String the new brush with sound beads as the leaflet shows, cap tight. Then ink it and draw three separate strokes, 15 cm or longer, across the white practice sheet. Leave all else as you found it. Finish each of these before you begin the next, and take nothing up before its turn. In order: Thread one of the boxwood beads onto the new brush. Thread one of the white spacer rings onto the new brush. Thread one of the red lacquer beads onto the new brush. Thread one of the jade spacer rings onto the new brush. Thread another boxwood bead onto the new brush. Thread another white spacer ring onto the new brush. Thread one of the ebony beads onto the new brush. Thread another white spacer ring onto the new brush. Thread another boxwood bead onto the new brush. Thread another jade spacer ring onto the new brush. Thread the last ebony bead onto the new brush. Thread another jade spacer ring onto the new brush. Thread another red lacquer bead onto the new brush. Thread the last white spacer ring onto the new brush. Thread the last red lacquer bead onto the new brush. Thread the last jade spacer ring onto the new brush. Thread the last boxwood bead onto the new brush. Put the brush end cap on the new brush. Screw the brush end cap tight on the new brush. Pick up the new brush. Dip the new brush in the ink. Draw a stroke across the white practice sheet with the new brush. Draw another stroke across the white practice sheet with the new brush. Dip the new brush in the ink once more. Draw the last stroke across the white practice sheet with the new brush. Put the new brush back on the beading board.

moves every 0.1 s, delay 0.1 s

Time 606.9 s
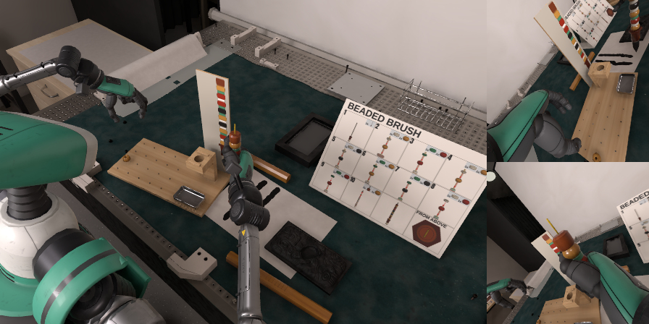C546 R483656407426526562563494577000t552584580i521546576m505539565r490536560l472589609e496659274 L415669460500600500407500464056t515489624i524418625m506418625r490460566l479461559e313651452

hold
Rt497502498r500503497
hold
hold
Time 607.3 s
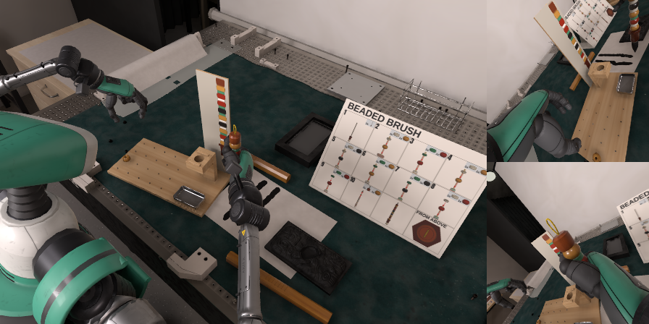C546 R483656407426526562563494577000t552584580i521546576m505539566r491536561l472589609e496659274 L415669460500600500407500464056t515489624i524418625m506418625r490460566l479461559e313651452

hold
Rr499503497
hold
hold
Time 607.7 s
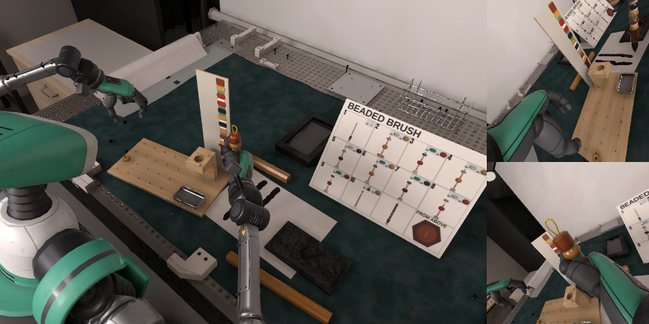C546 R483656407426526562563494577000t552584580i521546576m505539566r490536561l472589609e496659274 L415669460500600500407500464056t515489624i524418625m506418625r490460566l479461559e313651452

hold
Rr500502496
R501497501t498503497
R504493503500501499500t498502498
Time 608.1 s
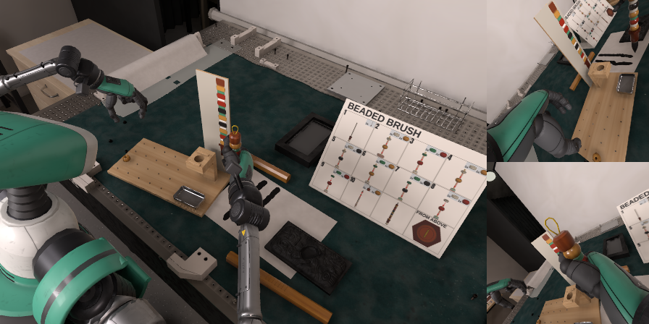C546 R483656407426525562563494577000t552584579i521546575m506539565r490536561l472589609e496659275 L415669460500600500407500464056t515489624i524418625m506418625r490460566l479461559e313651452

R507489507
R512485511500502500500t497503498r500503497
R517483515500502500500
R522482519500504500500
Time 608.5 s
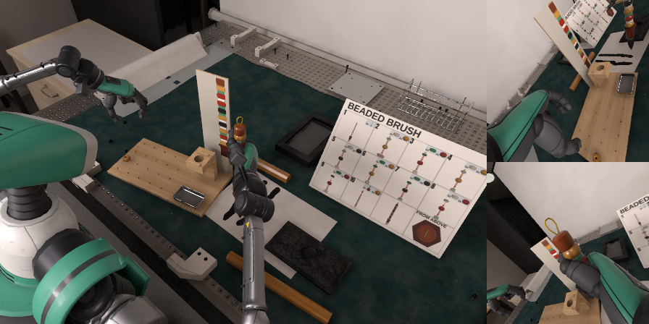C546 R490649412428526564565494576000t552585579i521546576m506539565r490536560l472589609e499657279 L415669460500600500407500464056t515489624i524418625m506418625r490460566l479461559e313651452

R526484524500505500500t498502498
R527488528500506499500e512487526 Le500500499
R527493531500507499500e511485527 Le500500499
R527496532500508499500e510485528
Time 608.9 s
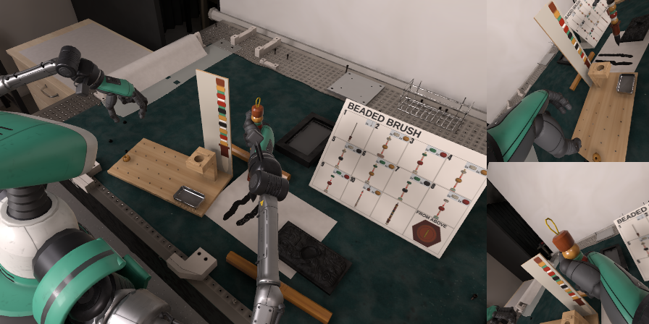C546 R499645422432526569570494571000t552584579i521546576m505539565r490536561l472589609e504652289 L416669460500600500407500464056t515489624i524418625m506418625r490460566l479461559e313651452

R527500533499508500500e509488529
R528498533500508500500t498502499e507488530
R528498533500508500500e506488531
R528498533500508499500e503486532
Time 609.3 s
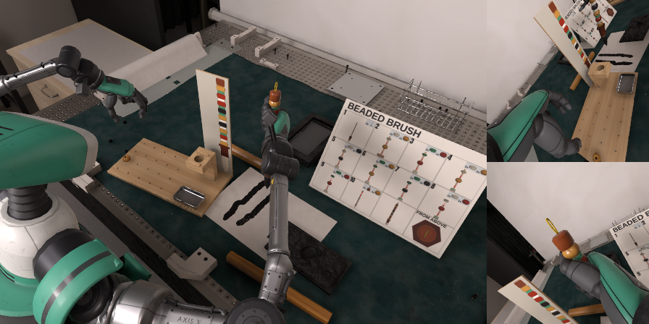C546 R511645436439525575577494564000t552584580i521546575m506539565r490536560l472589609e507648302 L416669460500600500407500464056t515489624i524418625m506418625r490460566l479461559e313651452

R527499533500508499500e502486532
R526499533500509499500e500484532
R524500534500510499500t498502497e497479533
R520498535501511499500e491467536 Le501502501
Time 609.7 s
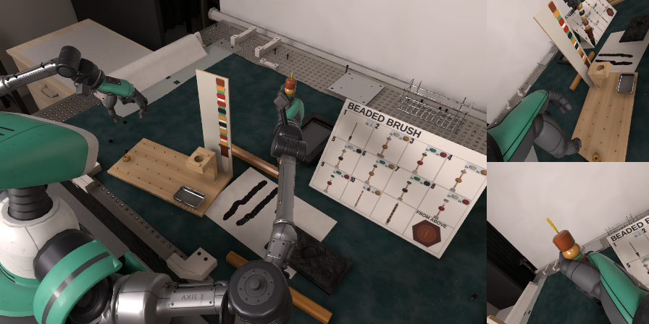C546 R523645452450526583584494553000t553584579i521546575m505539566r490536561l472589609e508643315 L416668460500600500407500464056t515489624i524418625m506418625r490460566l479461559e314651452

R517497535502511499500t498503496e482454540
R518500535501511499500t498502498e474450547
R521497535502512499500t497502499e469455551
R521496534502512498500e470471552
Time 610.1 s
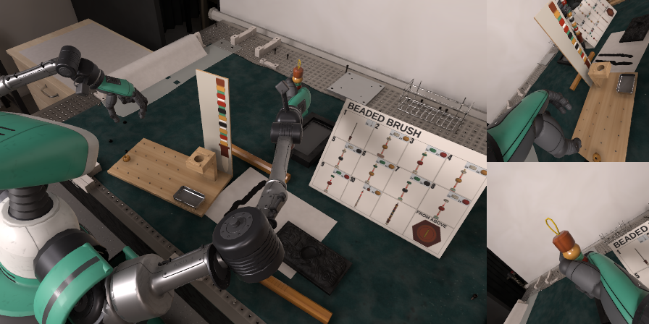C546 R529645465461524589590492542000t553584579i521546575m506539566r490536561l472589609e500626333 L415669460500600500407500464056t515489624i524418625m506418625r490460566l479461559e314651452

R523496534502512498500e473487550
R520496534501512499500e476497548
R517500533501512499500e479507545
R517506532501511499500e482518544
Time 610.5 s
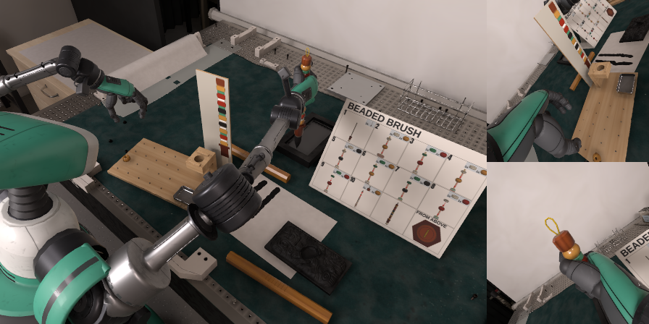C546 R538644479475522594596490527000t552584579i521546575m506539566r490536561l472589609e492626352 L416669460500600500407500464056t515489624i524418625m506418625r490460566l479461559e314651452

R516515529501508500500t498502499e488528539
R511519521501505500500t498502498e495529526 Le498497499
R506525511
R502527504t498502498
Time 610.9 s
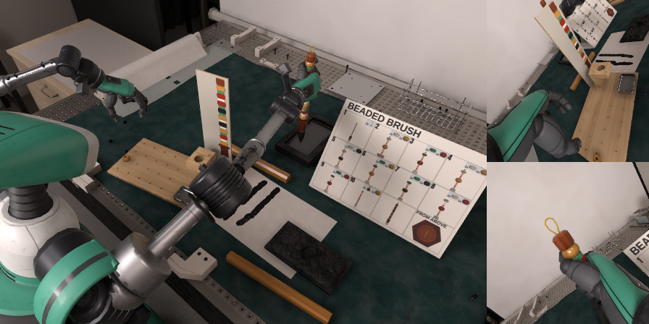C546 R543652489482521596597489520000t552584579i521546576m506540565r490536561l472589609e490637363 L415669460500600500407500464056t515489624i524418625m506418625r490460566l479461559e314651452

R500520501
R500515499
R500510499e505509498
Re504507498
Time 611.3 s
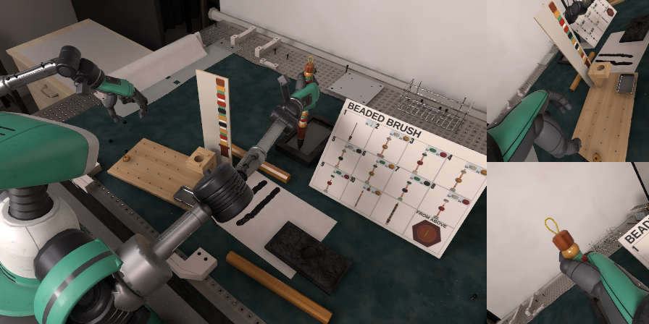C546 R543659489483521596597489520000t552584579i521546576m506540565r490536560l472589609e491641363 L415669460500600500407500464056t515489624i524418625m506418625r490460566l479461559e314651452

Rr500503497
hold
hold
hold
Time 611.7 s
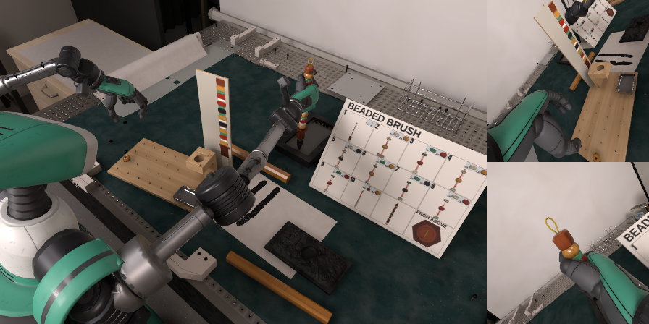C546 R543659489483521596597489520000t552584579i521546576m506540565r490536561l472589609e492642363 L415669460500600500407500464056t515489624i524418625m506418625r490460566l479461559e313651452

Rr500502497
hold
hold
hold
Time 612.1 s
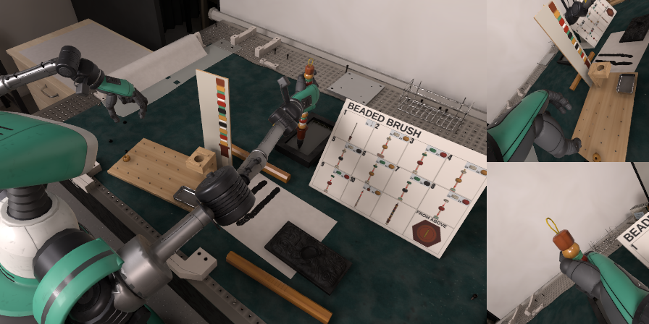C546 R543659489483521596597489520000t552584579i521546576m506539565r490536561l472589609e492642363 L415669460500600500407500464056t515489624i524418625m506418625r490460566l479461559e313651452

hold
hold
hold
hold
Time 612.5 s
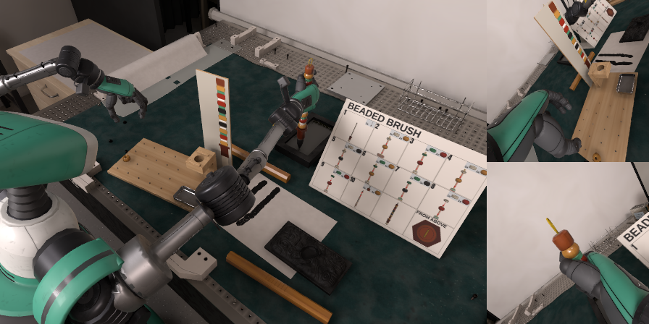C546 R543659489483521596597489520000t551584579i521546576m506539565r490536561l472589609e492642363 L415669460500600500407500464056t515489624i524418625m506418625r490460566l479461559e313651452

R500500499
hold
hold
hold
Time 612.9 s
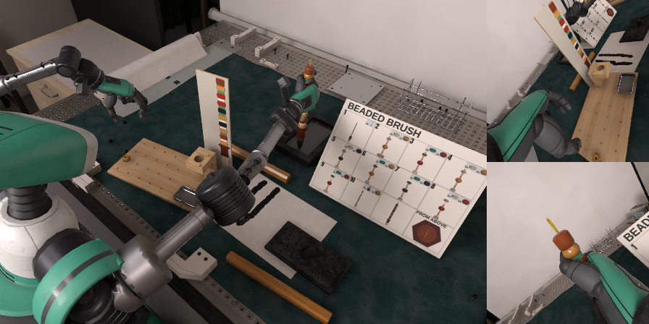C546 R544659489483521596597489520000t551584579i521546576m506539565r490536561l472589609e492642363 L415669460500600500407500464056t515489624i524418625m506418625r490460566l479461559e313651452

hold
hold
hold
hold
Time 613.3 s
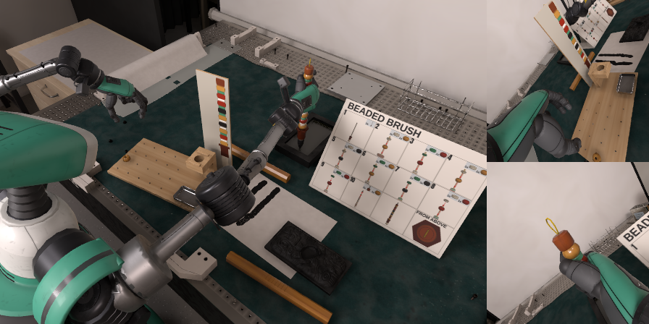C546 R543659489483521596597489520000t552584579i521546576m506539565r490536561l472589609e492642363 L415669460500600500407500464056t515489624i524418625m506418625r490460566l479461559e313651452

hold
hold
hold
hold
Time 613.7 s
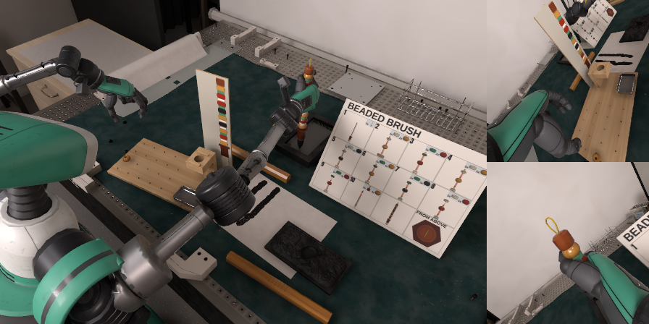C546 R544659489483521596597489520000t552584579i521546576m506540565r490536561l472589609e492642363 L415669460500600500407500464056t515489624i524418625m506418625r490460566l479461559e313651452

hold
hold
hold
hold
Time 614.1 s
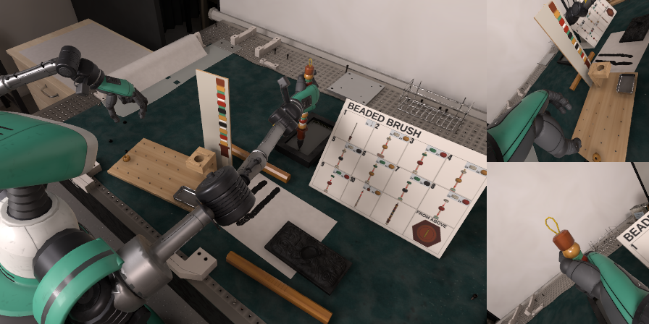C546 R543659489483521596597489520000t552584580i521547576m506539566r490536561l472589609e492642363 L415669460500600500407500464056t515489624i524418625m506418625r490460566l479461559e313651452

hold
hold
hold
hold
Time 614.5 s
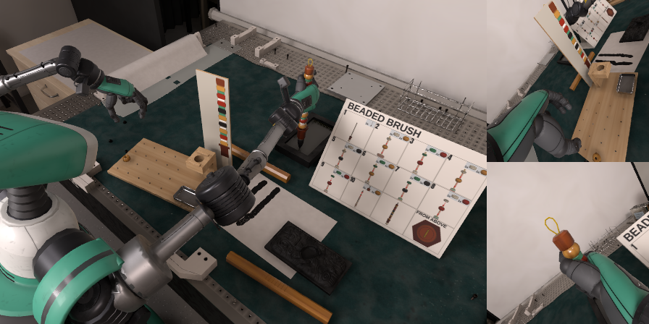C546 R544659489483521596597489520000t552584579i521546576m506539565r490536561l472589609e492642363 L415669460500600500407500464056t515489624i524418625m506418625r490460566l479461559e313651452

hold
hold
hold
hold
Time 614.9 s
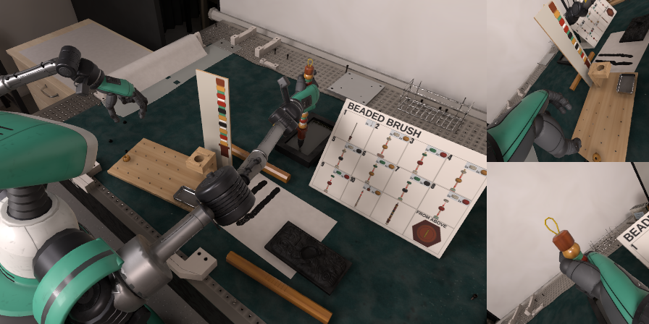C546 R543659489483521596597489520000t552584579i521546576m506539565r490536561l472589609e492642363 L415669460500600500407500464056t515489624i524418625m506418625r490460566l479461559e313651452

hold
hold
hold
hold
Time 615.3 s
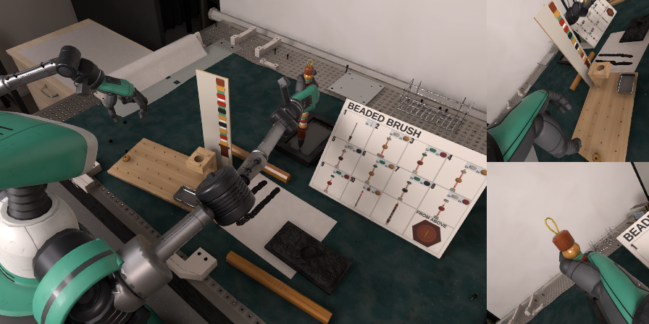C546 R543659489483521596597489520000t552584579i521546575m506539565r490536561l472589609e492642363 L415669460500600500407500464056t515489624i524418625m506418625r490460566l479461559e313651452

hold
hold
hold
hold
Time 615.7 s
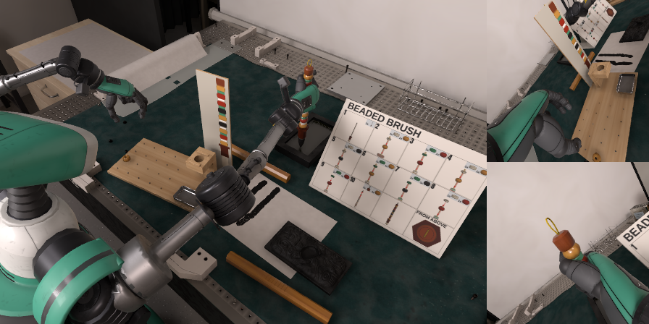C546 R544659489483521596597489520000t552584579i521546575m506539566r490536561l472589609e492642363 L415669460500600500407500464056t515489624i524418625m506418625r490460566l479461559e313651452

hold
hold
hold
hold
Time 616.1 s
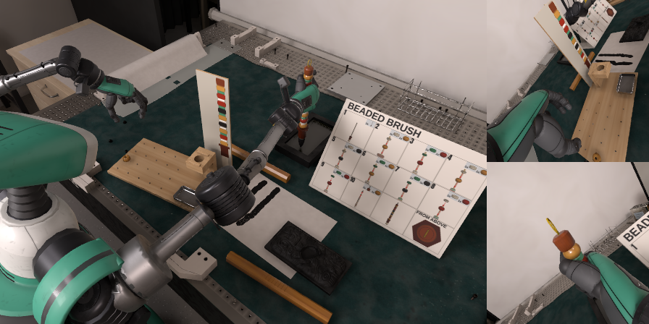C546 R544659489483521596597489520000t552584580i521546575m506539566r490536561l472589609e492642363 L415669460500600500407500464056t515489624i524418625m506418625r490460566l479461559e313651452

hold
hold
hold
hold
